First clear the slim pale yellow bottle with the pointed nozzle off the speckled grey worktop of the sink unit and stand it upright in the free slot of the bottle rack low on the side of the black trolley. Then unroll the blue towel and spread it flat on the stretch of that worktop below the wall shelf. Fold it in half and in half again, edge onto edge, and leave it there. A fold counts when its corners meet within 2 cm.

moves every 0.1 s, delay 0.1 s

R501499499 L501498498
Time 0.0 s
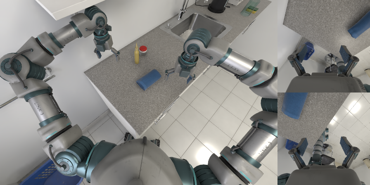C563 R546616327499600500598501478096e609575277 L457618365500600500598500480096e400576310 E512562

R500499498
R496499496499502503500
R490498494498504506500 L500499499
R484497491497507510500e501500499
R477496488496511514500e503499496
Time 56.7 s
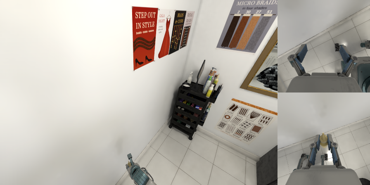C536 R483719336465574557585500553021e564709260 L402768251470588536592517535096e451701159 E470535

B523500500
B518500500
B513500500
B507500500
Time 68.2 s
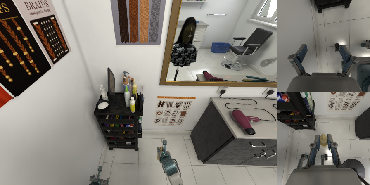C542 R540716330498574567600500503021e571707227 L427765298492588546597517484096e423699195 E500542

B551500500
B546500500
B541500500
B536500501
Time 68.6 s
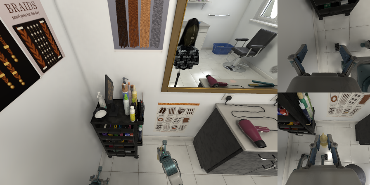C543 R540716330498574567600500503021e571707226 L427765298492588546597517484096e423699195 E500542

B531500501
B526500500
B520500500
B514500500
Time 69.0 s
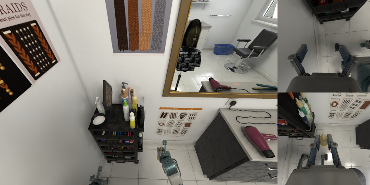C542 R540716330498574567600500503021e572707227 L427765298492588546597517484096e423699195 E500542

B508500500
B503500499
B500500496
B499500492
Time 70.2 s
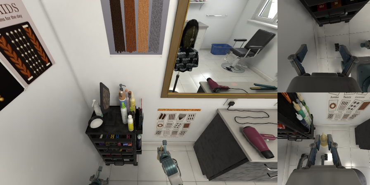C542 R540717331498574567600500503021e571707227 L427765298492588547597517484096e423699196 E500542

R501520498e492521497 L500519498e498518501
R501525499500500500500e493522496 L500524499500500500500e498520502
R501526499e494522496 L501526499e499521502
R500523499500500500500e495522498 L500523499e499520502
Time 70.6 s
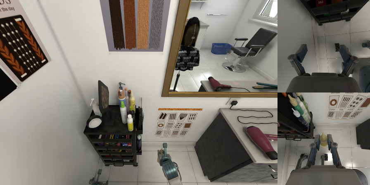C542 R540718326498575567600500503021e569707221 L427767293492588546597517484096e422698192 E500542

R500520498e495521499 L500519499500500500500e499519501
R500518499e495521500 L500518499e499519501
R500518499500500500500e496521500 L500519499e499519501
R501518499e496521500 L500518500e499519502
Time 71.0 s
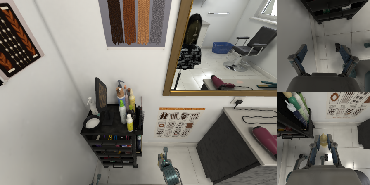C542 R539719319498575566600500503021e567707213 L427767286493589546597516484096e422697185 E500542

R501519500e495521499 L500519500e499519502
R500517500e494521500 L500518500e499519502
R500512500501500500500e493521501 L500514501e499518501
R500505500e493516502 L500505502e499513501
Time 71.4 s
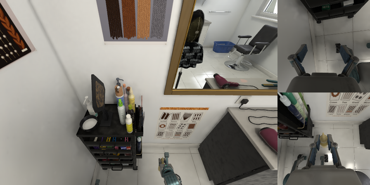C542 R539718312498575566600500503021e565706205 L427766279493589546597516484096e421695178 E500542

R500499500e495507502 L500499502501500500500e499506501
R500497500
hold
hold
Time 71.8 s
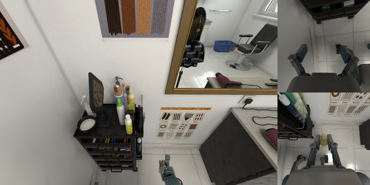C542 R539714308498574567600500503021e563706202 L427763276493588547597517484096e421694174 E500542

R501500499
hold
E500503
E500520
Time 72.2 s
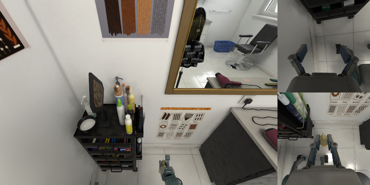C542 R540715308498574567600500503021e563706202 L427763276493588547597516484096e421694174 E500542

E500546
E500566
E500568
E500547
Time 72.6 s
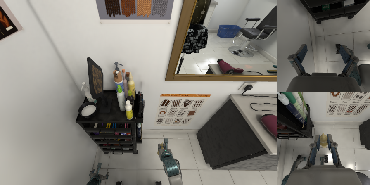C551 R540712310498574567600500503021e563703203 L427760278493588547597516484096e421691176 E500551

hold
hold
hold
hold
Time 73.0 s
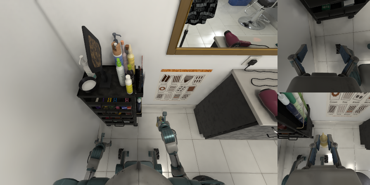C560 R540709312498574567600500503021e563700206 L427757280493588547597516484096e421688178 E500560

hold
hold
R496497508501492500500
R492495517502485501500
R491494521502482501500
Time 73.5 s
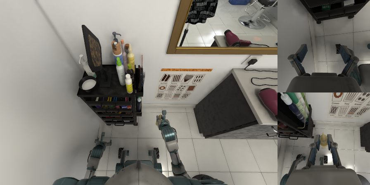C560 R538708315493574567599500511021e564700207 L427757280493588547597516484096e421688179 E500560

R490494519502481501500
R490494518502482501500
R490495517502483501500
R489495517502482501500
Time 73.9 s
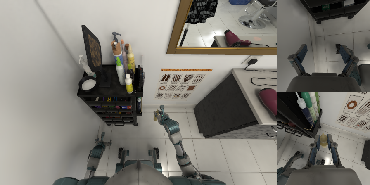C560 R534706323474572565593500536021e574699218 L427757280493588547597517484096e421688178 E500560

R488495516502483501500
R488496515501484501500
R487496514501484501500
R487496513502484501500
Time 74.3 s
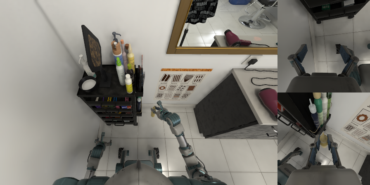C560 R528705330458570558581501558021e581697229 L427757280493588547597517484096e421688178 E500560

R487496512502484501500
R487497511502485501500
R486498509501485501500
R486498508501486501500e498494521
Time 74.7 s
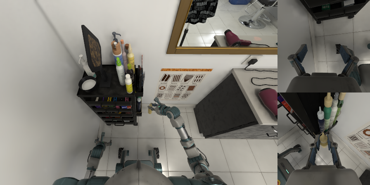C560 R522704336444568548566500575021e585693240 L427757280493588547597517484096e421688178 E500560

R485498507502486500500
R485499506502486500500
R486499506501487501500
R485499504501487501500
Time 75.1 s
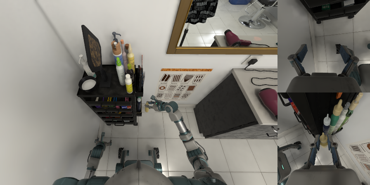C560 R516704339435566537548499588021e585691248 L427757280493588547597517484096e421688178 E500560

R485499503501487500500
R486500502502488500500
R486500502502489501500
R486500501501489501500
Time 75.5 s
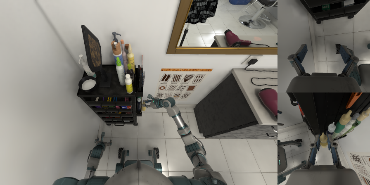C560 R509705341428565525531497595021e583688256 L427757280493588547597517484096e421688178 E500560

R487500501501489500500
R487500500501489500500
R488500499501490500500
R493499499501494500500
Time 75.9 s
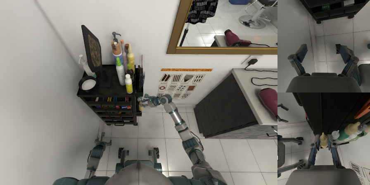C560 R503706341424564514515496599021e579686262 L427757280493588547597517484096e421688178 E500560

hold
hold
hold
R497506499
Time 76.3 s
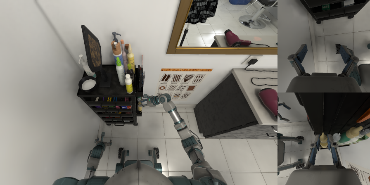C560 R502706341424564512511495599021e578685263 L427757280493588547597516484096e421688178 E500560

R494513499
R496518498
R499519499500500500500
R501520499
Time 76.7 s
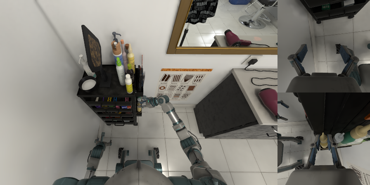C560 R501711341424564512511495599021e577686263 L427757279493588547597516484096e421688178 E500560

R501520499
R501520499
R500519499
R500519499
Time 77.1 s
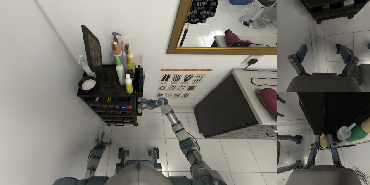C560 R501721341424564511511496599021e575687261 L427757279493588547597516484096e421688178 E500560

R500520499
R501520499
R501519499
R501513499
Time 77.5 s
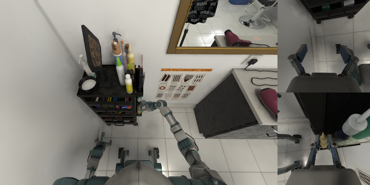C560 R501731341424564511511496599021e573688260 L427757279493588547597516484096e421688178 E500560

R500506500
R500501500
hold
R501499499
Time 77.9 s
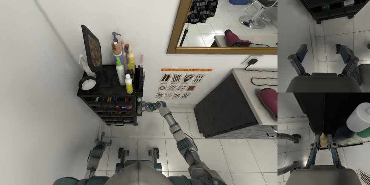C560 R500734341424564512511496599021e571688261 L427757280493588547597516484096e421688178 E500560

hold
hold
hold
R501501499
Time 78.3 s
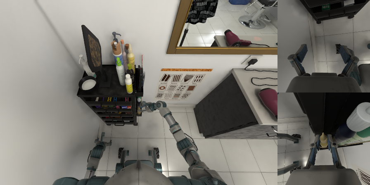C560 R501734341424564512511495599021e571689261 L427757280493588547597516484096e421688178 E500560

R500503499
hold
hold
R501502499500500500511
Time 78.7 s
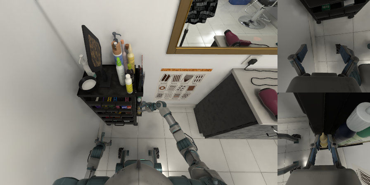C560 R501734342424564512511495599021e571688261 L427757280493588547597516484096e421688178 E500560

R502499499
R511495498
R520489497
R525489495
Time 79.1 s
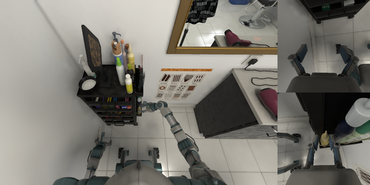C560 R503734341424564512512496599033e573688260 L427757279493588546597516484096e421688178 E500560

R526490496
R526490496
R526490495
R526490496
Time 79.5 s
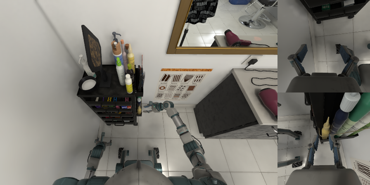C560 R515730339424564512512495599033e581688257 L427757280493588547597516484096e421688178 E500560

R525490496500501500500
R521490497499507500500
R515489497499514500500
R513489496500519500500e507508473
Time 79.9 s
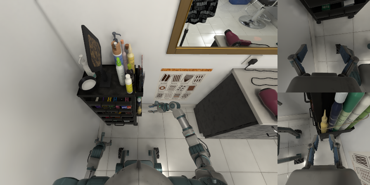C560 R525726338425564517519496598033e588688253 L427757280493588547597517484096e420688178 E500560

R513490495500519501500
R512491493500519501500
R511491491499519501500
R509491489499519500500
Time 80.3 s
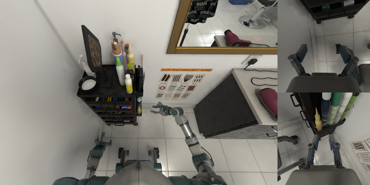C560 R530723335433564537546497589033e591691240 L427757280493588547597517484096e420688178 E500560

R508491488500519500500
R507492487500519501500
R506493487499518501500
R506493487499518500500
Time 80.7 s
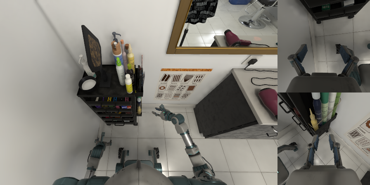C560 R534720330446564554569499572033e590694227 L427757280493588547597517484096e420688178 E500560

R505493486500519500500
R505494485500519500500e468510470
R504494484499519500500
R503495484499519500500
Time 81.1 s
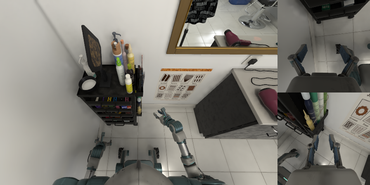C560 R536717324462565566586499550033e580698215 L427757280493588547597517484096e420688178 E500560

R503495485500519500500
R503495484500519500500
R503495484499520500500
R503496483499520500500
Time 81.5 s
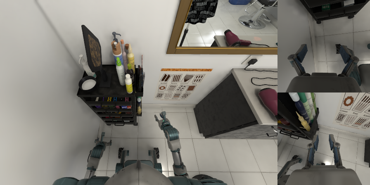C560 R538715318482566573597500524033e564699203 L427757280493588547597517484096e421688178 E500560

R502496485499517500500
R500497490500511500500
R500498497500504499500
R500499499
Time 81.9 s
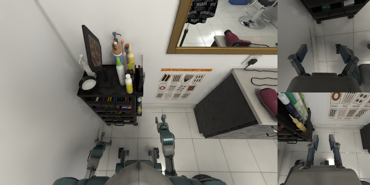C560 R539715313498567575600500503033e548697195 L427757280493588547597516484096e421688179 E500560

hold
hold
hold
R500500500
hold
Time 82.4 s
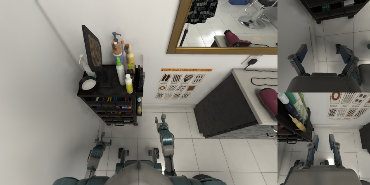C560 R539714313498567574600500503033e547697195 L427757280493588547597516484096e421688179 E500560

R500499499
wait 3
R501497500 L501497500
R501492500e501496502 L501493501e499496501
R500486500e501490501 L500487501e499491501
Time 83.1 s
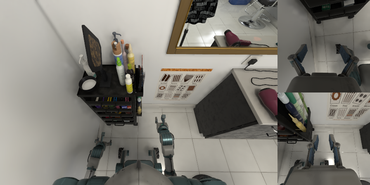C560 R539715313498567574600500503033e547697195 L427757280493588547597516484096e421688178 E500560

R500481500501500501500e501484501 L500481501501500500500e499485501
R501478500e501481501 L500477500e499482500
R501473500e501480502 L501473500e499480500
R501471499e500480503 L501471499e499480499
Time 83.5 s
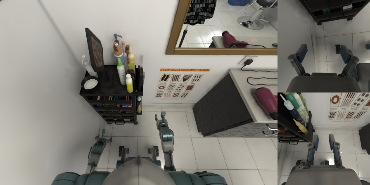C560 R539714319497566575600500503033e548698201 L427757287493588547597517484096e420689185 E500560

R500474499e500480502 L501474499e499481500
R500478499e501480501 L500478500e499481500
R501479500e501480500 L500479500e500481501
R501478500e501479500 L501477499e500480500
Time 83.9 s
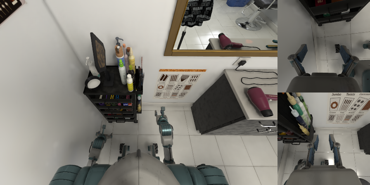C560 R539713327497566575600500503033e548699209 L427756295493588547597517484096e420691192 E500560

R501478499e501479500 L501477499e500480500
R500478498e501479500 L500477499e499480500
R501478499e501480500 L500478499e499480500
R501479499e501480500 L501480499e500481500
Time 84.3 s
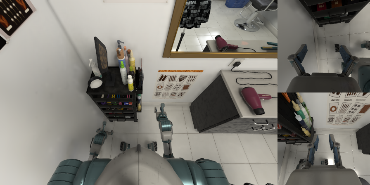C560 R539713333497566575600500503033e548700216 L427756301493588547597517484096e420692198 E500560

R501480499e501480500 L501479499e500481500
R500480499e500480500 L501478499e500480500
R500478499e500480501 L501478499e499480500
R501478499e501480501 L500479498e499480500
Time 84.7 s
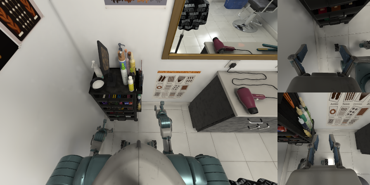C560 R539714338497566575600500503033e548700220 L427757305493588547597516484096e420692202 E500560

R501480499e501480500 L500480498e500481500
R501480499e501480500 L500479499e500481501
R501480499e501480500 L501479499e500481501
R501483499e501480500 L501482499e500481501
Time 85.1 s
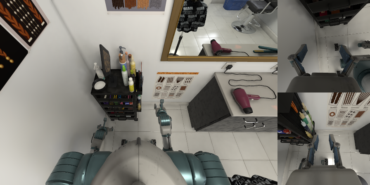C560 R539714341497566575600500503033e549700224 L427757308493588547597516484096e419692206 E500560

R500489499499500500500e501482499 L501488499e500483502
R500494499 L500493499499500500500e500491502
R501497499 L500497499e500498501
Le500501500
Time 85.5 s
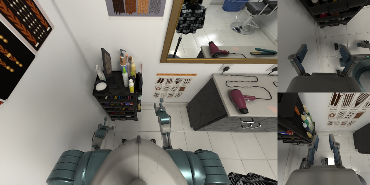C560 R539716343497567574600500503033e549700226 L427759310493588547597517484096e419692208 E500560

hold
hold
hold
B498500500
B494500500
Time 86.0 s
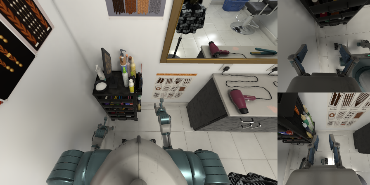C560 R539716343497567574600500503033e549700226 L427759310493588546597516484096e420693208 E500560

B488499500
B482499499
B476499499
B471499500
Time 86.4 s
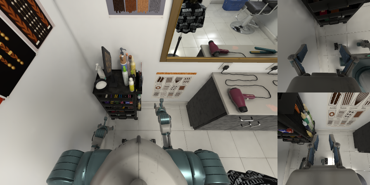C560 R539716342497567574600500503033e550700225 L427759310493588546597516484096e420693207 E500560

B466498500
B460498500
B455498499
B451498499
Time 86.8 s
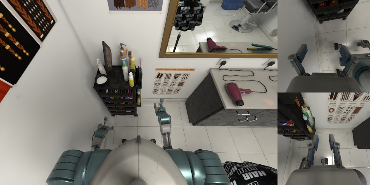C560 R539716342497567574600500503033e549700225 L427759310493588546597516484096e420693207 E500560

B447498499
B443498500
B439497500
B436497499
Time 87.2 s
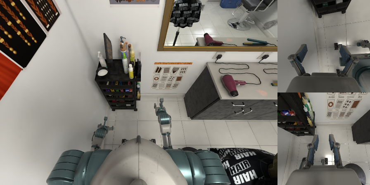C560 R539716343497567574600500503033e549700225 L427759310493588546597516484096e419693208 E500560

B434497499
B431497499
B428497499
B428497499
